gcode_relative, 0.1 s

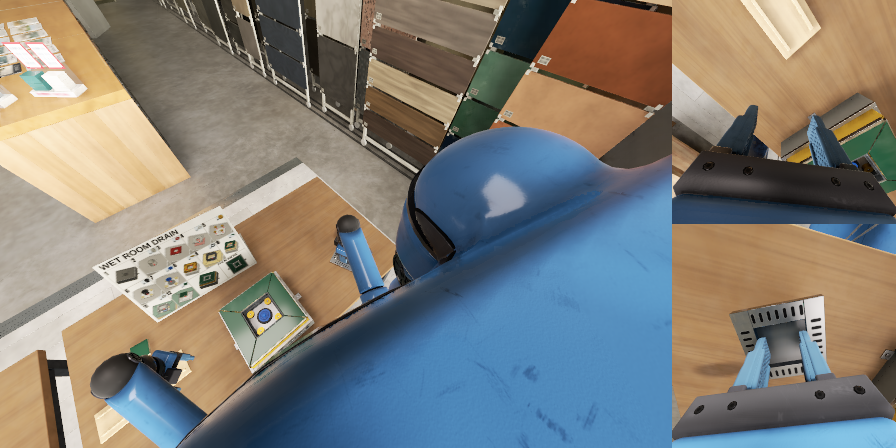R 350 -335 104, 0 -1 -100, -40 92 -1, 39. L 369 293 171, 0 0 -100, 64 -77 0, 66. Base. Camera 83 -46 942, 41 -36 -84, -66 -75 0

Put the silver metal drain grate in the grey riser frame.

T1 G91 G1 X1.1 Y25.7 Z6.1 A0.0 B-0.2 C4.2 S42.9
T2 G91 G1 X0.0 Y0.0 Z0.0 A0.0 B0.0 C0.0 S66.7
